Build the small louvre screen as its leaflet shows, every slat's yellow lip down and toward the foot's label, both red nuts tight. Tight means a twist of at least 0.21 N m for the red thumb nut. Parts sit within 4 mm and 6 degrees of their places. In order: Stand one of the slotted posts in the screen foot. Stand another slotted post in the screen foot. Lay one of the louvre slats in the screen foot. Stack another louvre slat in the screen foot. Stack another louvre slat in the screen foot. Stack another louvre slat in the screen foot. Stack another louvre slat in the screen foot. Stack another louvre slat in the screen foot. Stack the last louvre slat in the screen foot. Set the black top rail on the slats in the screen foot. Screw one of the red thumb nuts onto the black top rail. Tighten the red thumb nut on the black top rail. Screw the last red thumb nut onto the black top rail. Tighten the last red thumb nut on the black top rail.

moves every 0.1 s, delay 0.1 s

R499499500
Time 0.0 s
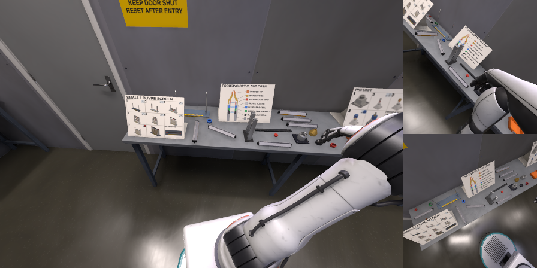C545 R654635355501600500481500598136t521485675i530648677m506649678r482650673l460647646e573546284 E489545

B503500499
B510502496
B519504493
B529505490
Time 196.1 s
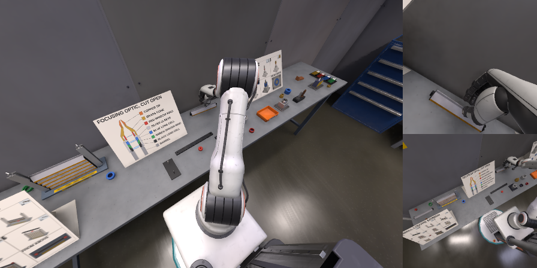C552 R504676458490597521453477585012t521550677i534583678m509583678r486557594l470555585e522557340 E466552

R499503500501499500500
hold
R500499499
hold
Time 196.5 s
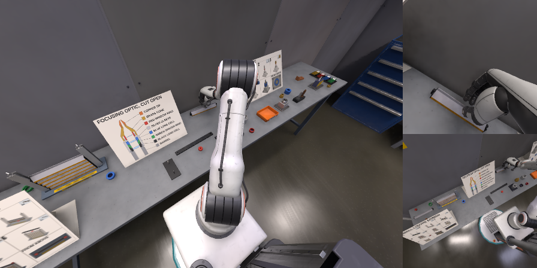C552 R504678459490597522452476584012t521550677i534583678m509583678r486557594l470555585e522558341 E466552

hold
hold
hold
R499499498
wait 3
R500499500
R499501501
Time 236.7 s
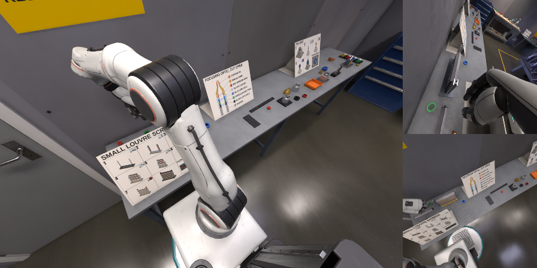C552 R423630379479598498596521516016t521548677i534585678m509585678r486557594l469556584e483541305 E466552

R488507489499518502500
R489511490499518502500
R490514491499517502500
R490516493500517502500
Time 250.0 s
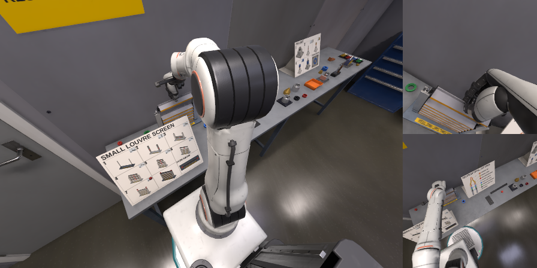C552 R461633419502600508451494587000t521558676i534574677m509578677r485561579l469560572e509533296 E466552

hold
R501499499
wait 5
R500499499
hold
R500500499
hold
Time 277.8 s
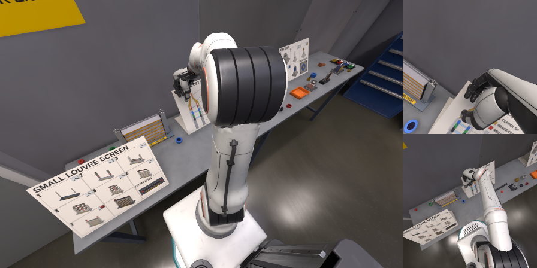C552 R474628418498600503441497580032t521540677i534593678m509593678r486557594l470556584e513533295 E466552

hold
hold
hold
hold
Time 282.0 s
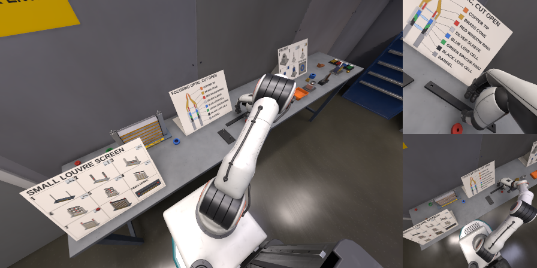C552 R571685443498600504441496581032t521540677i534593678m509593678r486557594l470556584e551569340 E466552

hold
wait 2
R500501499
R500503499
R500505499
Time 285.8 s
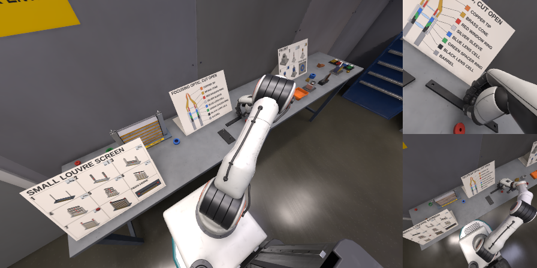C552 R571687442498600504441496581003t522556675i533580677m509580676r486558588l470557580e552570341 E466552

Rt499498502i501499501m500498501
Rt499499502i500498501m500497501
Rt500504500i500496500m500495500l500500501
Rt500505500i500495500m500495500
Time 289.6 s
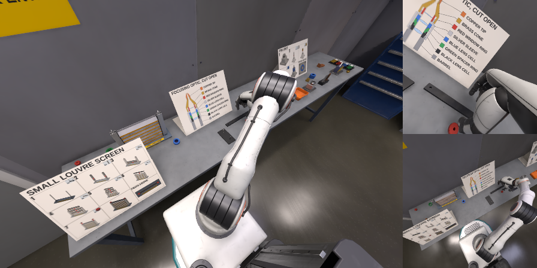C552 R572680442500600501441499581039t522524671i522607670m509562606r486557594l470555585e550567339 E466552

Rt500504491i502490487
Rt501505489i501491493
Rt501509493i500497499
Rt501505495i500498500
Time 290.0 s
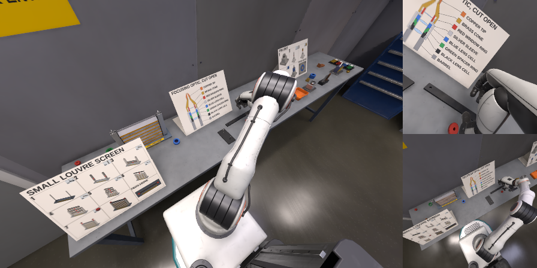C552 R572680442500600501441499581027t523531657i524596657m509562606r486557594l470555585e550567339 E466552

Ri500499500
Rt501500500
Rt500502500
Rt500502499i500498499m500500499
Rt500504499i501496499m500500497r500501498l501500498
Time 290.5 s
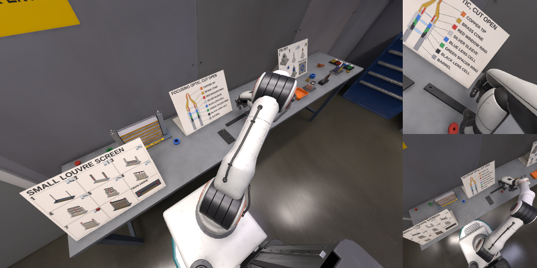C552 R572680442500600501441499581021t524536655i524595657m509561606r486557594l470555585e550567339 E466552

Rt500501500i500499500m499500500r501500500l501500500
Rt500501500i500501500m500500501r500500501
R500500499r500500501l500500501
R500503500
R499504500
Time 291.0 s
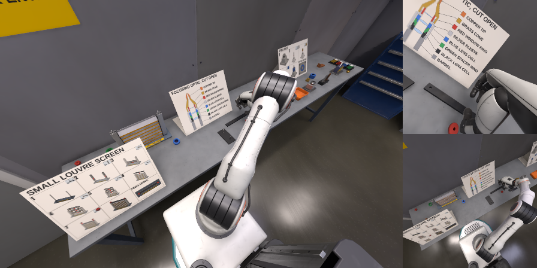C552 R572680442500600501441499581018t524538654i524594656m509561605r486557594l470555585e550567339 E466552

R499506500
R499506499
R499507499
R499506500
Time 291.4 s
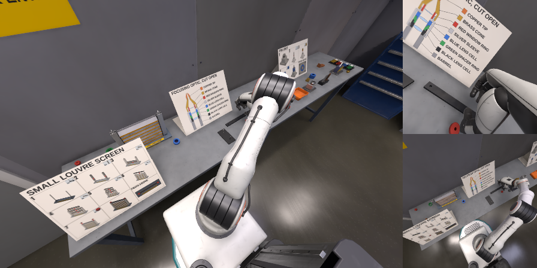C552 R572683443500600501441499581018t524538654i524595656m509561605r486557594l470555585e551568340 E466552

R499505500
R499502500
hold
R500500499
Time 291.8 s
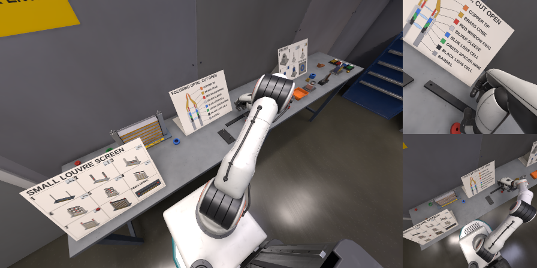C552 R572685443500600501441499581019t524538654i524595656m509561605r486557594l470555585e551570341 E466552

hold
hold
Rt500502500i500499500
R499500499l500500499
R499502499t501505499i501496499m500500497r500500497l500500497
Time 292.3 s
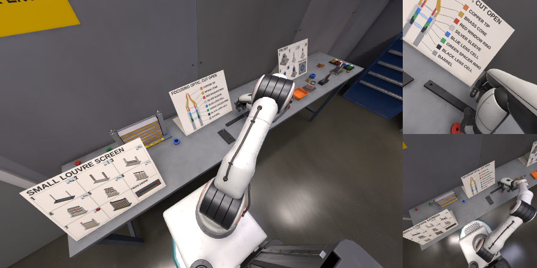C552 R572685443500600501441499581017t524539654i524594656m509561605r486557594l470555585e551570341 E466552

R499504499t500501500i500499500m499500500r499500500l501500500
R499506499t500503499i500497499m500500498r500500499l501500499
R500508499t500498501i499501501m500500502r500500502l500500501
R500508499500501499500l500500501
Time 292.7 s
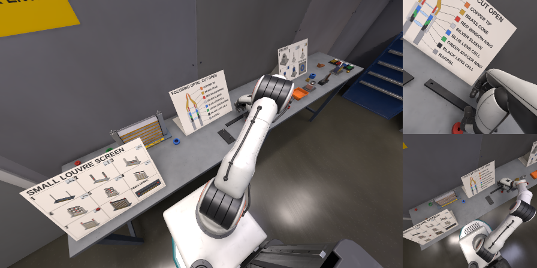C552 R572689443500600501441499581013t524542654i524592656m509561604r486557593l470555583e552571342 E466552

R499508499t500498501
R498508499500500500500
R499508499
R499506499
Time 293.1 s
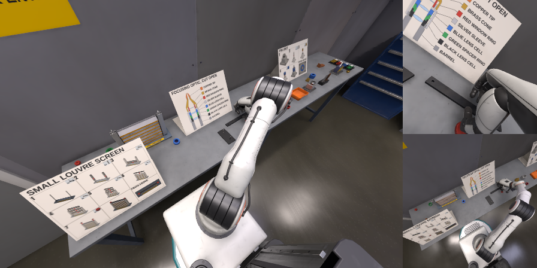C552 R571692443500600501441500581016t524540655i524593657m509561605r486557594l470555585e552572343 E466552

R499504500
R499502500
R499503499
R499503499
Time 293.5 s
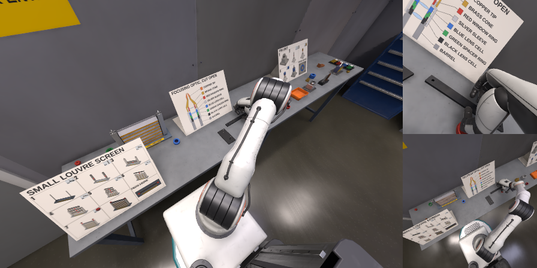C552 R571694443501600500441500581016t524540655i524593657m509561605r486557594l470555585e552574344 E466552

hold
hold
hold
R499499499
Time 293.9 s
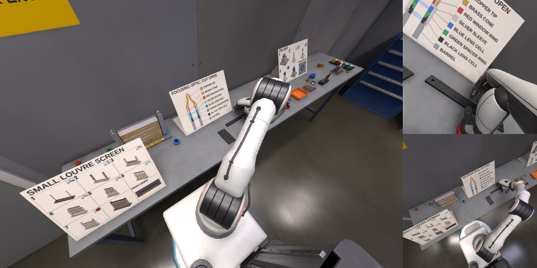C552 R571694443501600500441500581015t524541654i524593657m509561605r486557594l470555585e552574344 E466552

R499497499
R499497500t500499500
R499497501
R498498501
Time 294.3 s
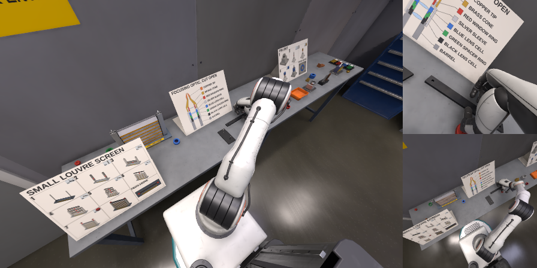C552 R571693444501600501441500581016t524540655i524593657m509561605r486557594l470555585e552574344 E466552

R497499501
R497499502t500501500
R497499504
R497500504
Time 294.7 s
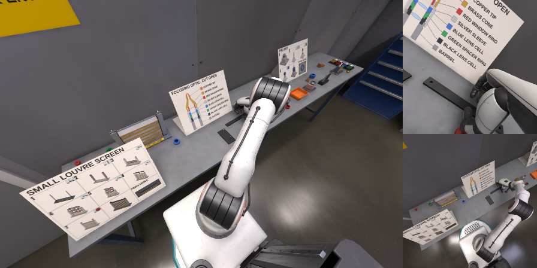C552 R570693445501600501441500581016t524540655i524593657m509561605r486557594l470555585e551574344 E466552

R496501503
R496500503
R497501502
R498501501
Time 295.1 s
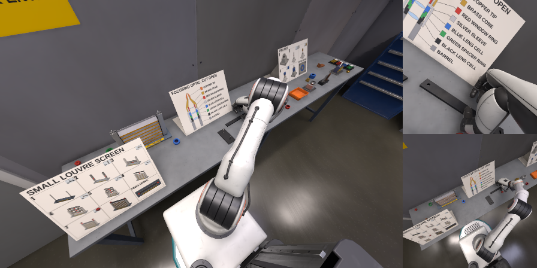C552 R569694447501600501441500581015t524541654i524593657m509561605r486557594l470555585e551575345 E466552

Rt500499501
hold
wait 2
Rt500496501i500503500
R500500499t500495501
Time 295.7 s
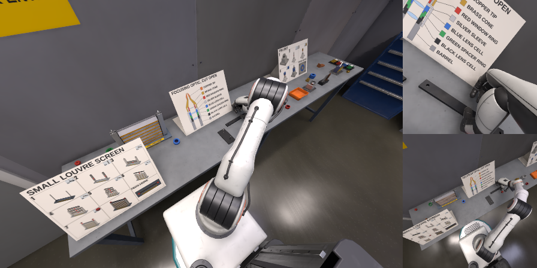C552 R568694447501600501441500581016t524540654i524594657m509561605r486557594l470555585e550575345 E466552

R500498499t500494501
R499495497
R499495493
R498496490t500501500
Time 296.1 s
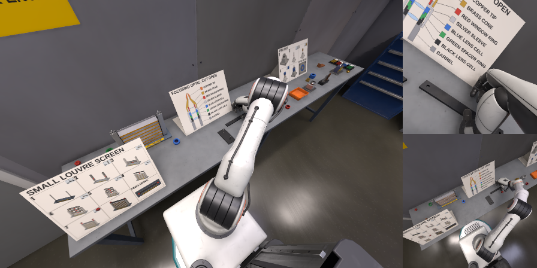C552 R568693446501600501441500581023t524534655i524596657m509561606r486557594l470555585e550574344 E466552

R498497488
R497497487t500502500
R497499487
R496500488
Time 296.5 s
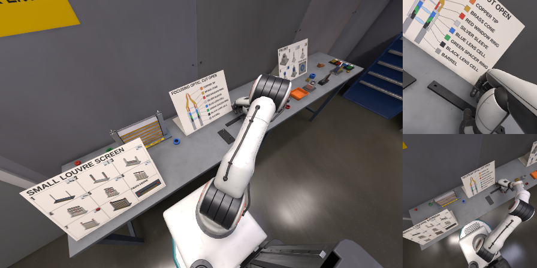C552 R567692441501600501441499581021t524536655i524596657m509561606r486557594l470555585e550570342 E466552

R497502493
R499504497t500500499
R499506499
R499505499
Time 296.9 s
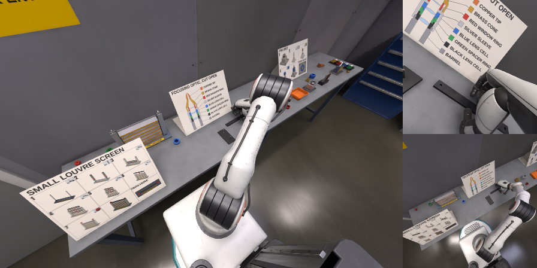C552 R566694439500600501441500581021t524536655i524596657m509561606r486557594l470555585e550569342 E466552

R499503499
hold
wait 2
R499500500t500501500i500499499
R499500501t500503500i500496499m500500498r500500498l501500499
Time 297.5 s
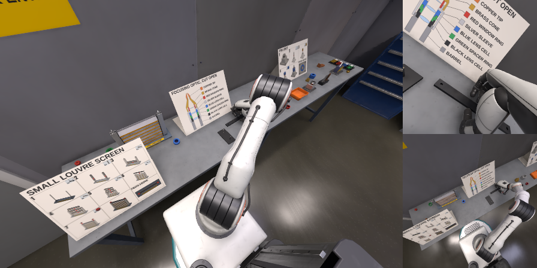C552 R566695439501600501441500581021t524536654i524596657m509561606r486557594l470555585e550570342 E466552

R497499502500501500500t500506499i500494498m500500496r500500496l501500496
R496499503t500508498i501492498m500500495r500500496
R495499504500501500500t500499501i500502501m500501502r500500502l500500502
R496499505m500500503r500500503l500500503
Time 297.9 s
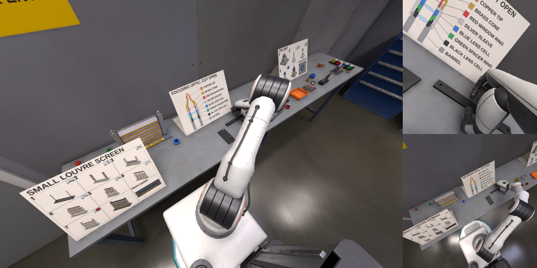C552 R565695441500600501442500582011t524543653i525589655m509561601r486557590l470556581e549571343 E466552

R496499505501501500500t500495501
R496499504501502500500t500498500m500500502
R496499504t500499500
R496498505500501499500
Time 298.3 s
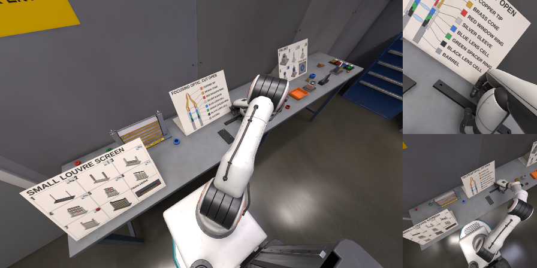C552 R564695443500600501444499583019t524537655i524594657m509561605r486557593l470555584e548571343 E466552

R497498503
R498498501t501501500
R500499500t501502500
Rt500502500
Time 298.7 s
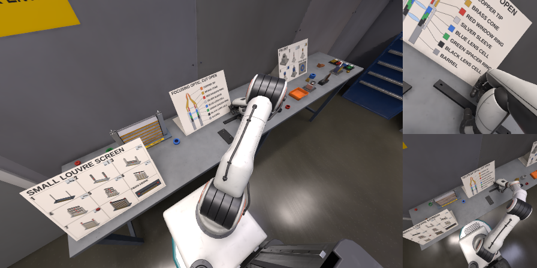C552 R563695445501600501444500583020t525537655i524595657m509562606r486557593l470555584e547571344 E466552

Rt500502500
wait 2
Rt500501499i500499499
R500499498500501500500t500504498i501495498m500500497r500501498l501500498
R502499498t500508497i501491497m500499495r500500496l501500496
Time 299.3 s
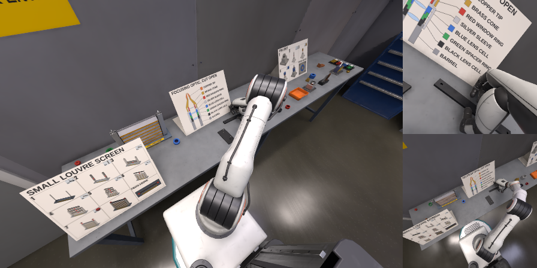C552 R563695444501600501445500583016t525540654i525593656m509562605r486557593l470555584e547571344 E466552

R505499499500501501500t500510497i501490497r500500496l501501496
R507499500500501501500t500505498i500496498m500500495r500500496l501501496
R507499501500501500500t500495503i499506503m500500503r500500503l500500503
R507499503500502500500t500493503i499507503m500500503r500500503l500498504
